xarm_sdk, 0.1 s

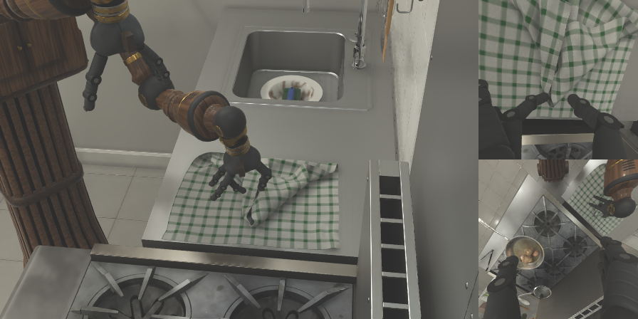R 665 28 583, 0 0 -100, 0 100 0, 126, tips 0 -75 145, 23 74 147, 0 74 147, -23 74 147. L 613 341 116, 3 21 -98, 61 77 18, 30, tips 0 24 145, 23 -103 129, 0 -23 147, -23 -98 133. Camera 1598 -367 1225, -63 43 -64, 59 80 -4
right.set_servo_cartesian([665.5, 28.5, 582.8, -180.0, -0.1, -180.0])
right.set_gripper_position(850)
right.move_thumb(0.0, -75.3, 145.1)
right.move_index(23.0, 73.6, 146.7)
right.move_middle(0.0, 73.6, 146.7)
right.move_ring(-23.0, 73.6, 146.7)
left.set_servo_cartesian([612.7, 340.6, 115.5, 169.5, -6.3, 142.5])
left.set_gripper_position(199)
left.move_thumb(0.0, 24.3, 144.8)
left.move_index(23.0, -102.7, 129.0)
left.move_middle(0.0, -23.0, 146.7)
left.move_ring(-23.0, -97.9, 133.3)

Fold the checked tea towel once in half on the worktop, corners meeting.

right.set_servo_cartesian([665.8, 28.6, 582.7, -180.0, 0.0, -179.9])
left.set_servo_cartesian([588.0, 362.7, 120.1, 166.9, -4.5, 145.8])
left.set_gripper_position(205)
left.move_thumb(0.0, 24.9, 145.0)
left.move_index(23.0, -103.0, 128.7)
left.move_middle(0.0, -23.2, 147.0)
left.move_ring(-23.0, -101.5, 130.2)
